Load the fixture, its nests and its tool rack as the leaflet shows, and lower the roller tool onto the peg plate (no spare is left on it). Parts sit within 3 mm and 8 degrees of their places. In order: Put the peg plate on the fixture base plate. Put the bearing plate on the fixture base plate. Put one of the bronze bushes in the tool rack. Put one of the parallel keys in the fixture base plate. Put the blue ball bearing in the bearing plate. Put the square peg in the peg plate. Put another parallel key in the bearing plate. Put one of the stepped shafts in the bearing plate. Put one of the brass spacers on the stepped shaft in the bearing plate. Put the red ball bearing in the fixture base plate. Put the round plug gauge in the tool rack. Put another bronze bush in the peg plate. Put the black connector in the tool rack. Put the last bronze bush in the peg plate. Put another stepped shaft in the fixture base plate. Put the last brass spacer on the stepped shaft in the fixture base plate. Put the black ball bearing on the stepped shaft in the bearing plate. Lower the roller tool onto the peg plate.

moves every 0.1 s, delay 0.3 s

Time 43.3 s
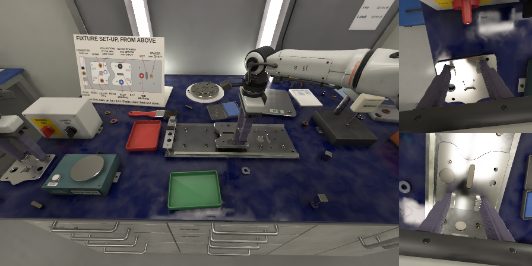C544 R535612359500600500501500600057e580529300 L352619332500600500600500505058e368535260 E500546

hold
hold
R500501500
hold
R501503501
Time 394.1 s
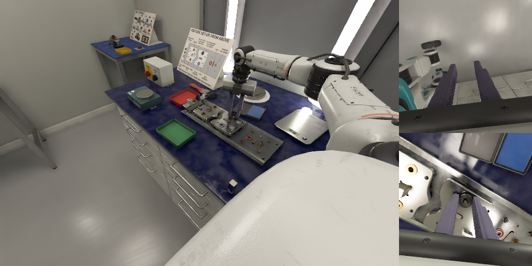C542 R536618407499600500592501460027e571543341 L406581239500600501433499574035e383524169 E457543

hold
R500499500
hold
hold
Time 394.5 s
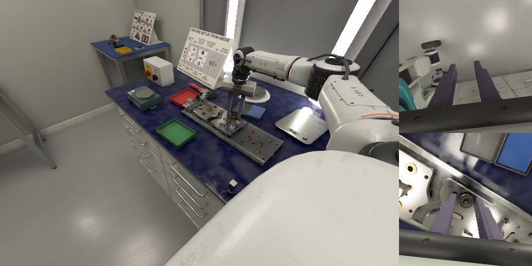C542 R535619407499600500592501461037e571543341 L406581239500600500433499574035e383524169 E457543

R500499500
hold
R500499500
R500499500
hold
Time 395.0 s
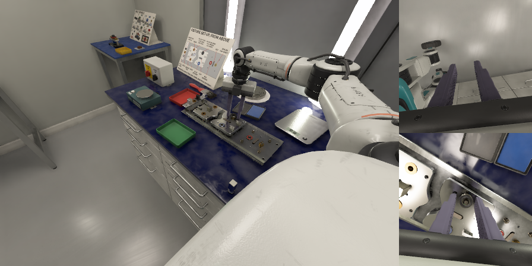C542 R535619407499600500592501461037e571543341 L406581239500600501433499574035e383524169 E457543

hold
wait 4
R500494501
R500488501
R500483500
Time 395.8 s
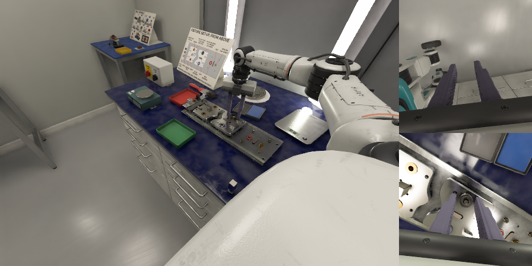C542 R535619407499600500592501461037e571543341 L406581239500600501433499574035e383524169 E457543

R500479497
R498476490499497500500
R496477482498493500500
R495482473497489500500
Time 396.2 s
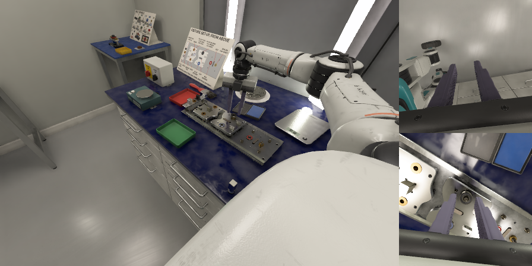C542 R535613407499600501592501461037e571542341 L406581239500600500433499574035e383524169 E457543

R494487466497486500500
R494490464497485500500
R494492464496486500500
R493493464496486501500
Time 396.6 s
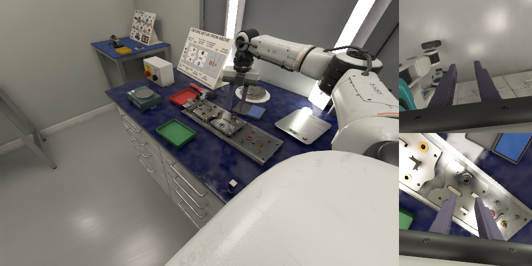C542 R534604397499600498596500473037e577539339 L406581239500600500433499574035e383524169 E457543

R493494464496485501500
R493494464495485500500
R493494464495486500500
R492496464496486500500
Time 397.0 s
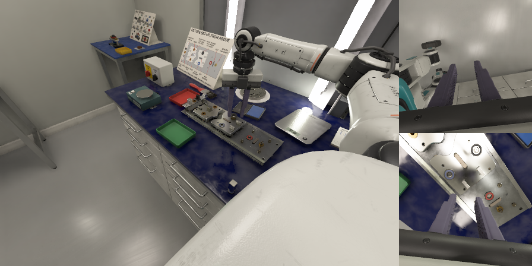C542 R531600382500600494600500495037e584538335 L406581239500600500433499574035e383524169 E457543

R492497462496485499500
R492498463495485499500
R492499465495486499500
R492502466495486499500
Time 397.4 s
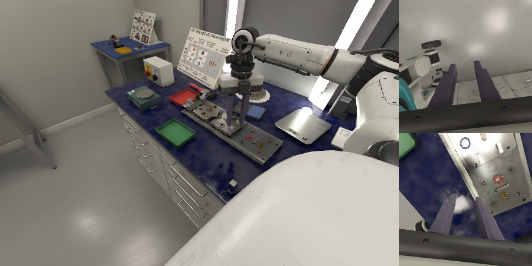C542 R528598365502599489598500517037e588538332 L406581239500600500433499574035e383524169 E457543

R493504465495486498500
R494504464496486498500
R493505464496486498500e495497504 Le500500499
R492505466495486498500
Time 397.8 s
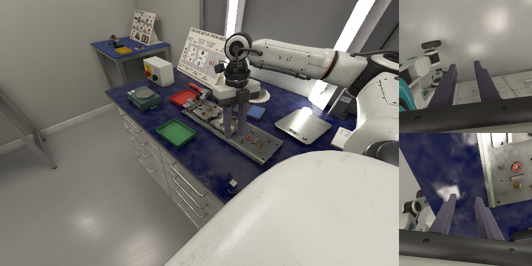C542 R525598350508598484592499539037e589538332 L406581239500600500433499574035e383524169 E457543

R492504467495487498500
R494505466495487498500
R495506467496487498500
R498511474497491498500
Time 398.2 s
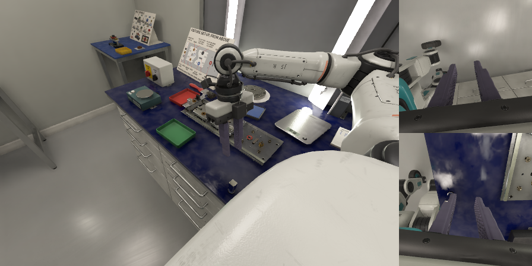C542 R522600334515597480582499558037e586538334 L406581239500600501433499574035e383523169 E457543

R501516483498495499500
R502516490
R502512495
R501507498
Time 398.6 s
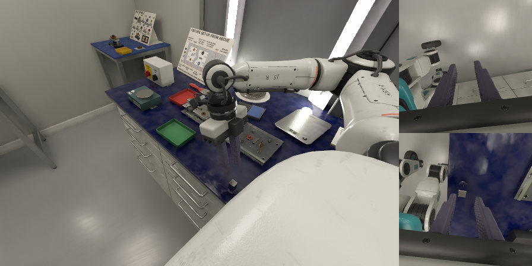C542 R521604322522595479571499570037e581539337 L406581239500600501433499574035e383523169 E457543

R500502499
hold
hold
R501503500500500500495
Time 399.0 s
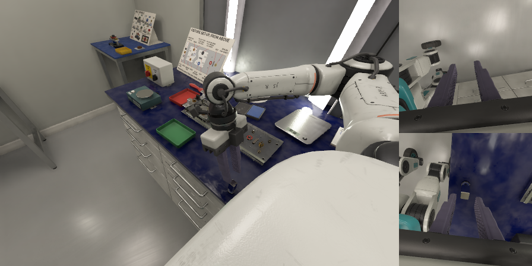C542 R521609319522595478570500571037e581540337 L406581239500600501433499574035e383523169 E457543

R502506499
R502508498
R502510497
R502514497
R502516498
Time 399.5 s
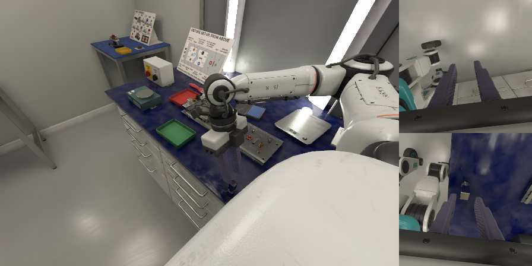C542 R522610319522595478570500571032e582541336 L406581239500600501433499574035e383523169 E457543

R501514498
R501512498500500500503
R501509498
R501506499
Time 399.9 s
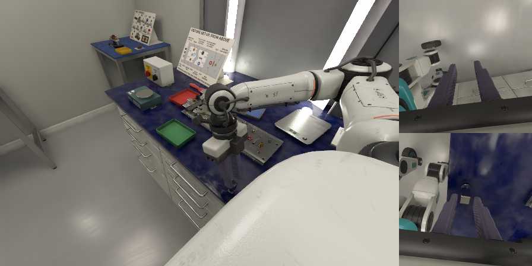C542 R523616318522595478570500571032e582542336 L406581239500600501433499574035e383523169 E457543

R501503499500500501496
hold
hold
R500500501500500500506
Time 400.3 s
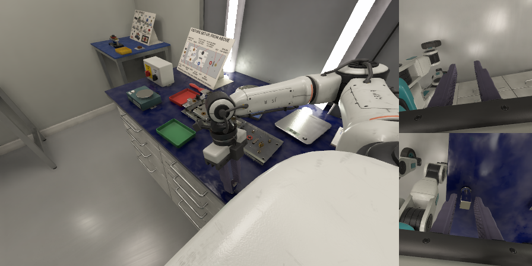C542 R523620317522595478570500571035e582543336 L406581239500600501433499574035e383523169 E457543

hold
R500500500
hold
hold
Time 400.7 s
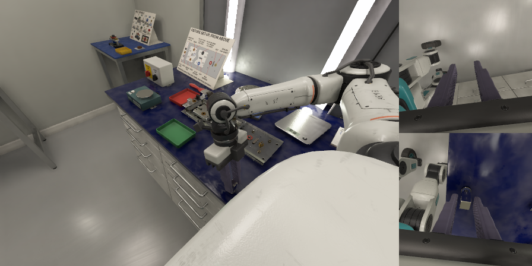C542 R523620317521595478570501571031e583543336 L406581239500600501433499574035e383523169 E457543

R500500500500500500495
hold
R500500500500500500495
hold
R500500500500500500495
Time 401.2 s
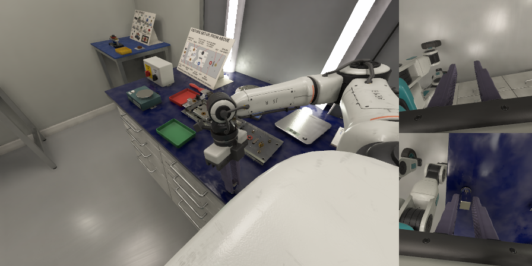C542 R523620317521595478570501571026e582543336 L406581239500600501433499574035e383523169 E457543

hold
R500500500500500500495
hold
hold
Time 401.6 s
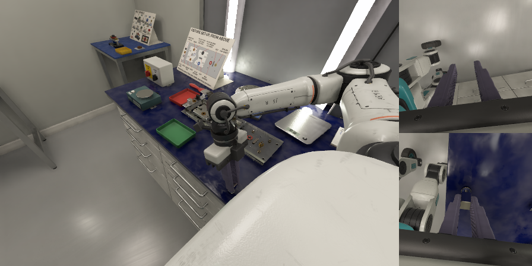C542 R523620317521595478570501571019e582543336 L406581239500600501433499574035e383523169 E457543

hold
R501495500
R501489500
R501483500
R501478502500499499500
R499475509500495499500
R498475517500491500500
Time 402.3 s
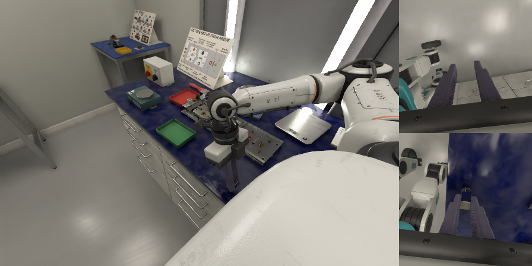C542 R523618317521595478571501571019e583542335 L406581239500600501433499574035e383523169 E457543

R498481525500488500500
R499487531500485499500
R499491534500484499500
R498491534500484500500e492495505
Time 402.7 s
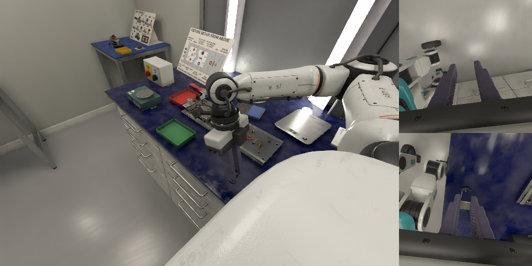C542 R523607321523595480565500576019e583540336 L406581239500600501433499574035e383523169 E457543

R498490534501484500500e491494505
R497490534501484500500
R496490533500484500500
R495491533500484500500
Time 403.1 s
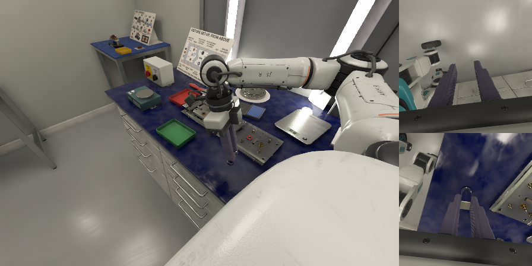C542 R522603335527595485546501589019e579539338 L406581239500600501433499574035e383524169 E457543

R496493535501485500500
R496494536501485500500
R497495535501484500500
R499496535501484500500
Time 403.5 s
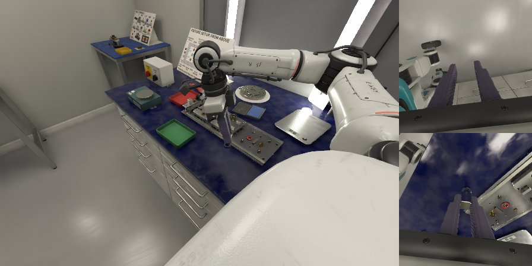C542 R521598350530595492523501597019e574538340 L406581239500600500433499574035e383524169 E457543

R499496533501484500500
R498497531501484500500
R498498532500484500500
R498499533500484500500
